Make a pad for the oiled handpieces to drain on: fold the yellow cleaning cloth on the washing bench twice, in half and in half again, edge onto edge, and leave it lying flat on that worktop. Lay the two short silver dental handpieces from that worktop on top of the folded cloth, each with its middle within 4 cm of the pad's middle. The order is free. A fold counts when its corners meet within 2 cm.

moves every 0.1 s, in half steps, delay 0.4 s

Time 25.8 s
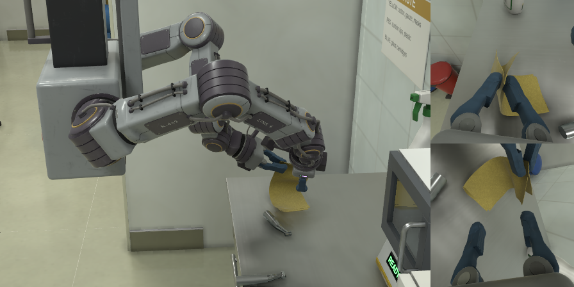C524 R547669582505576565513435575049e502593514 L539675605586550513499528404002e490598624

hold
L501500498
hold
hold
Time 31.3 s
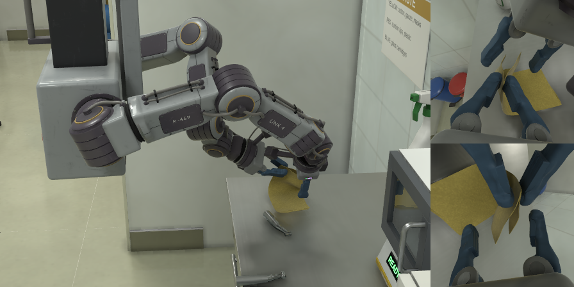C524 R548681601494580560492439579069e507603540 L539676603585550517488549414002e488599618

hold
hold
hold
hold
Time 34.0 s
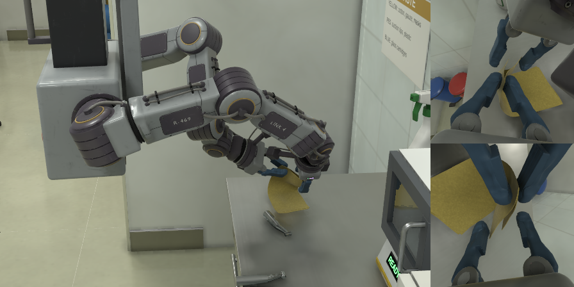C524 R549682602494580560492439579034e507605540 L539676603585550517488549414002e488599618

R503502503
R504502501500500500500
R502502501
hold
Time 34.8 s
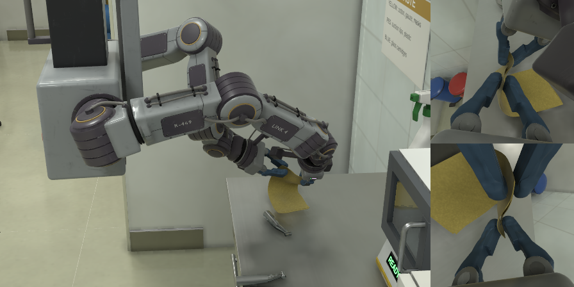C524 R551683603494579560493439579002e507608541 L539676603585550517488549414002e488599618

hold
hold
hold
hold
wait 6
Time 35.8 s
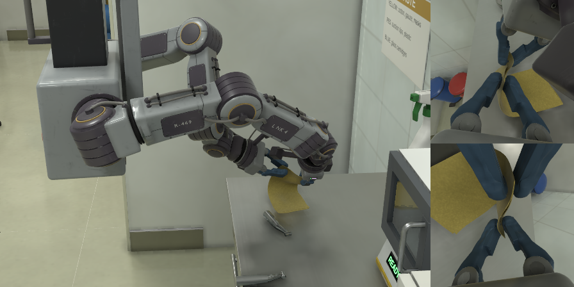C524 R551683603494579560493439579002e507608541 L539676603585550517488549414002e488599618

hold
hold
hold
hold
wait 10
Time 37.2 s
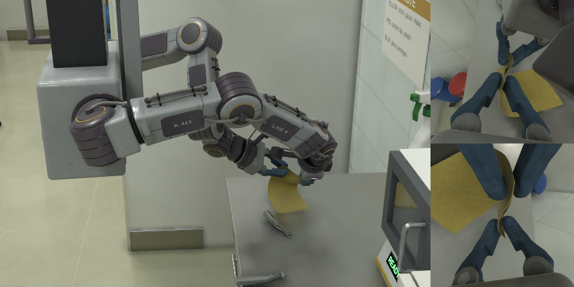C524 R551683603494579560493439579002e507608541 L539676603585550517488549414002e488599618

hold
hold
hold
hold
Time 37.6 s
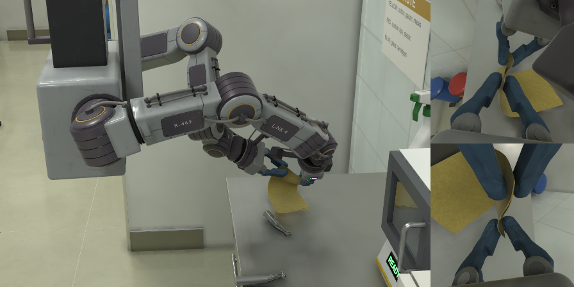C524 R551683603494579560493439579002e507608541 L539676603585550517488549414002e488599618

hold
hold
hold
hold
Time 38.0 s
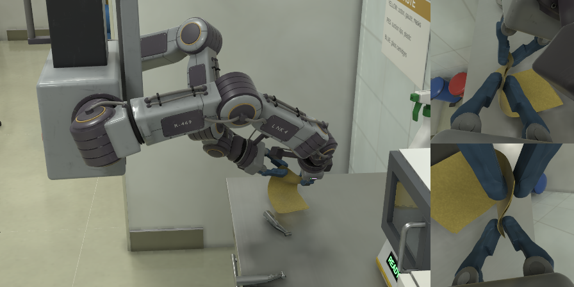C524 R551683603494579560493439579002e507608541 L539676603585550517488549414002e488599618

hold
hold
hold
hold
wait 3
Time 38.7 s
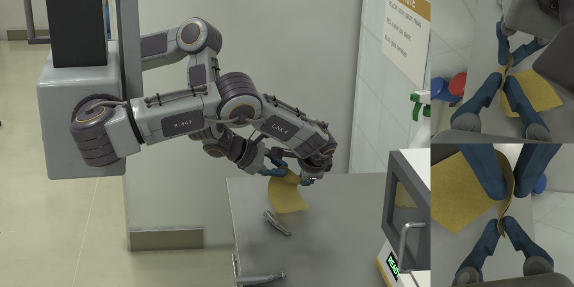C524 R551683603494579560493439579002e507608541 L539676603585550517488549414002e488599618

hold
hold
hold
hold
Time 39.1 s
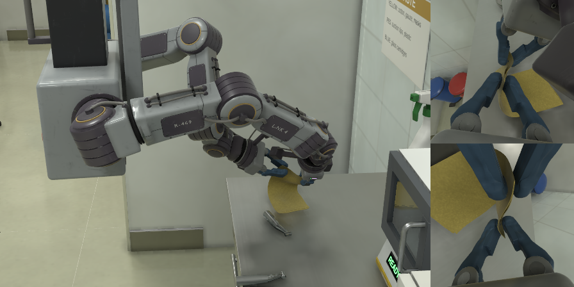C524 R551683603494579560493439579002e507608541 L539676603585550517488549414002e488599618

hold
hold
hold
hold
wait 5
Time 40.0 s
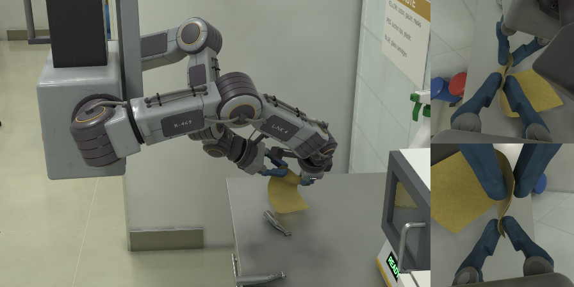C524 R551683603494579560493439579002e507608541 L539676603585550517488549414002e488599618

hold
hold
hold
hold
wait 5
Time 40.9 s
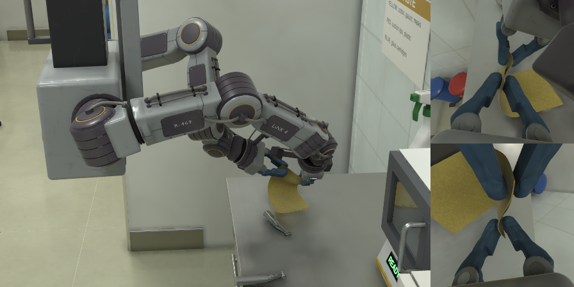C524 R551683603494579560493439579002e507608541 L539676603585550517488549414002e488599618

hold
hold
hold
hold
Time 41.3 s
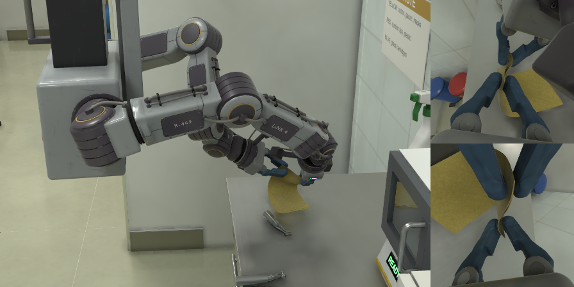C524 R551683603494579560493439579002e507608541 L539676603585550517488549414002e488599618

hold
hold
hold
hold
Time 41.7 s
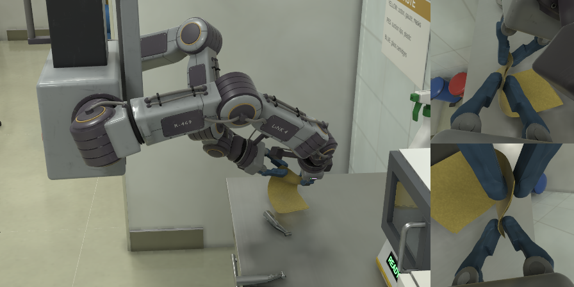C524 R551683603494579560493439579002e507608541 L539676603585550517488549414002e488599618

hold
hold
hold
hold
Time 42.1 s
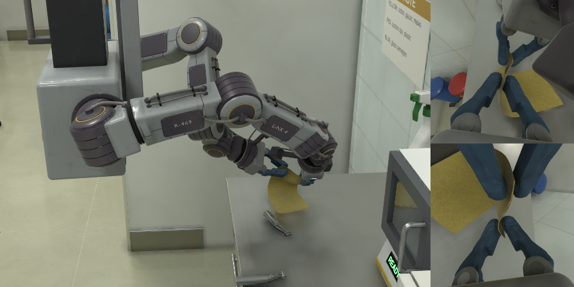C524 R551683603494579560493439579002e507608541 L539676603585550517488549414002e488599618

hold
R501502498504500500500 L498502495514508503500e504506501
R500504494508500501500 L497506490528514506500e504512500
R499506491513500500500 L499510487537520510500e503516493
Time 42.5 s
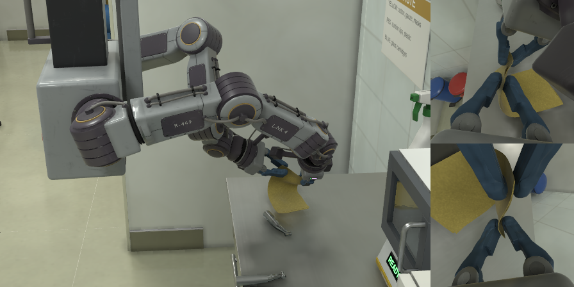C524 R551683603494579560493439579002e507608541 L539676603585550517488549414002e488599618

R497506490513500500500e505512487 L497510484541520509500e499514485
R497506490513500500500 L497510484541520509500e499516485
R497506490513500500500 L497512484541520509500e502518490
R497508490514500503500 L500512483541520511500e506524496
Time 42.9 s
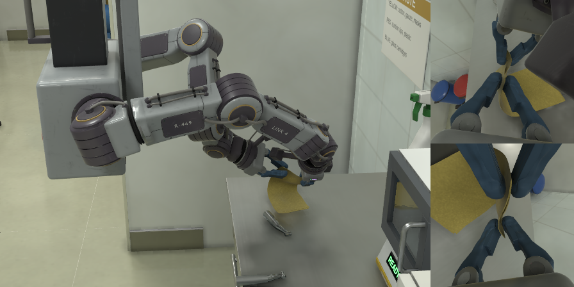C524 R551683603494578562493437577002e508608541 L539677602585550517483557419002e489600619

R497508490515500501500 L501514481540520513500e507528498
R497508490516500502500 L500514483540520513500e506526500
R497510490516500502500e503524486 L500516483538522512500e506528500
R495510490516498502500 L498516482537522514500e506528500
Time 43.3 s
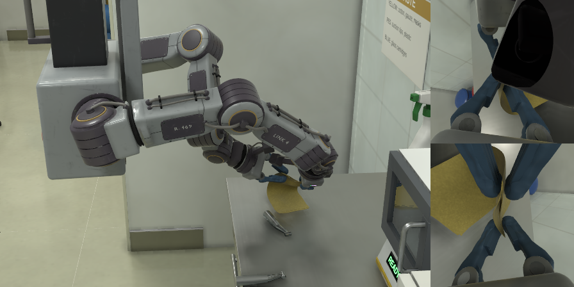C524 R550684601494573568493432573002e508610538 L539679599584550519471573438002e489603616

R495512490516498502500 L498520482537522514500e506532500
R495514490518500503500 L499522480539524517500e505532498
R495516490518500503500 L501524481537524516500e503526499
R493520489515500501500 L501528479529524515500e504526501
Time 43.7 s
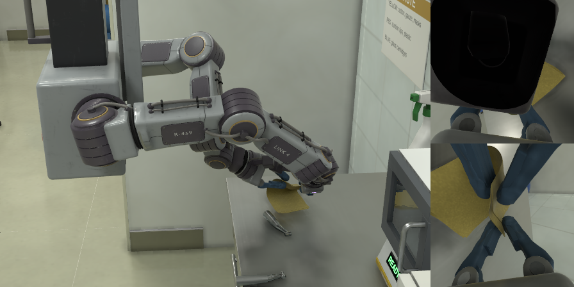C524 R550685600493567574494426566002e509613535 L539681596583552521459582460002e490607616

R493520489e500528496 L501530479520520514500e504524500
R495516492504500500500 L499524485511514511500
hold
hold
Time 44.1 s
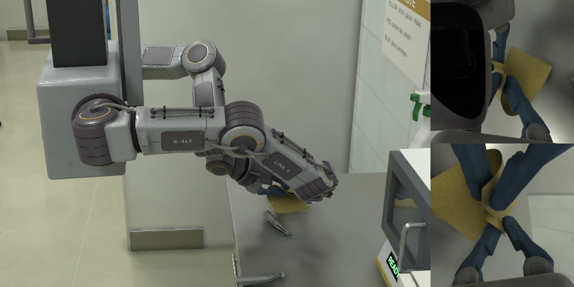C524 R549688598492559580494419559002e510619532 L538685593581555522447584484002e491612616

hold
hold
hold
hold
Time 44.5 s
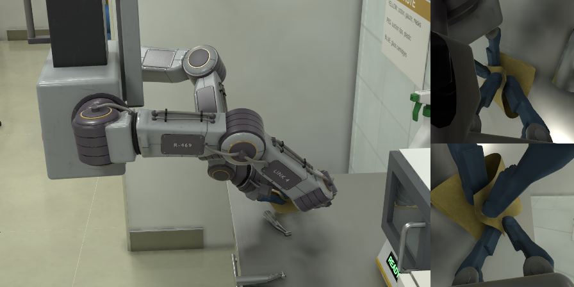C524 R548690597492557582494418556002e510622531 L538688591579558520442581494002e491615616

hold
hold
hold
hold
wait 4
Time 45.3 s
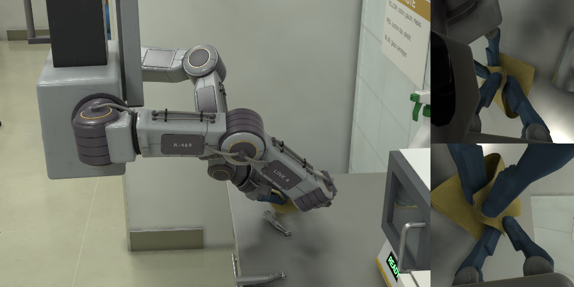C524 R548690597492557582494418556002e510622531 L538688591579558519442581494002e491615616

hold
hold
hold
hold
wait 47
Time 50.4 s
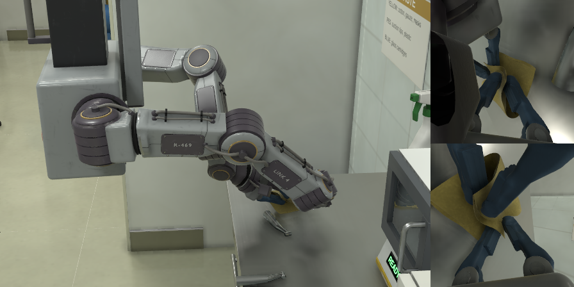C524 R548690597492557582494418556002e510622531 L538688591579558519442581494002e491615616

hold
hold
hold
hold
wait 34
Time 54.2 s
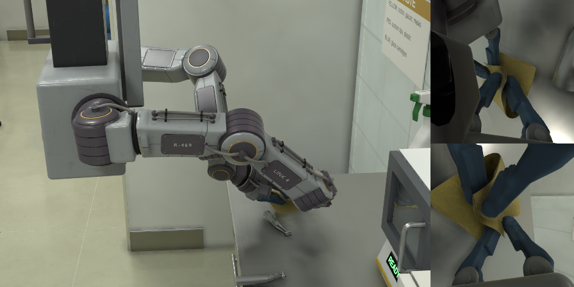C524 R548690597492557582494418556002e510622531 L538688591579558519442581494002e491615616

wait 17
R501500496
R502498494 L498500499499502502500
R503498491500502500500 L496500499499502504500
R503498491 L496500499499502504500
hold
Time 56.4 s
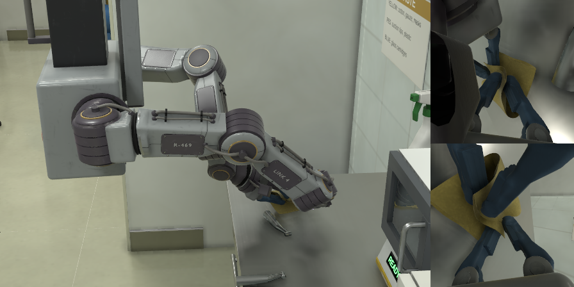C524 R548690597492557582494418556002e510622531 L538688591579558519442581494002e491615616

hold
hold
hold
hold
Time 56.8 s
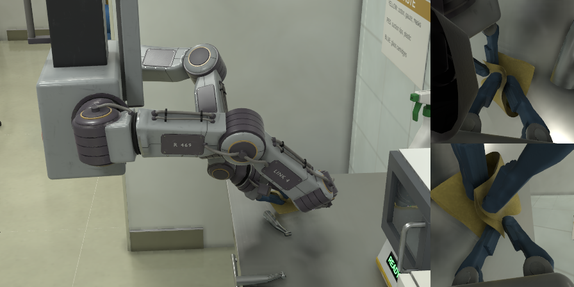C524 R549690595493557582494418556002e510622530 L538688591579559518441580494002e491615617

hold
R500498500500500500510 L500500500500500500512
hold
hold
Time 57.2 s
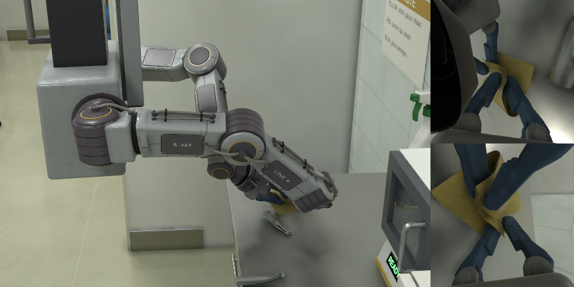C524 R549690595493557582495418556002e510622530 L538688591578559518440580494002e491615617

hold
hold
hold
hold
